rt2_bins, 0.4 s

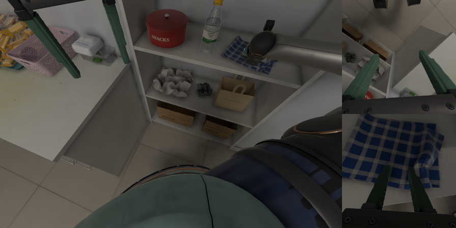R 422 -562 876, 39 -59 -70, -83 -55 0, 35. L 348 0 1110, 0 0 -100, 0 100 0, 80. Head -25 59. Camera 101 -28 1286, 46 -21 -86, -42 -91 0

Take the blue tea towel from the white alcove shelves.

0 128 128 126 128 128 128 144 128 128 128 128 128 128 0 128 128
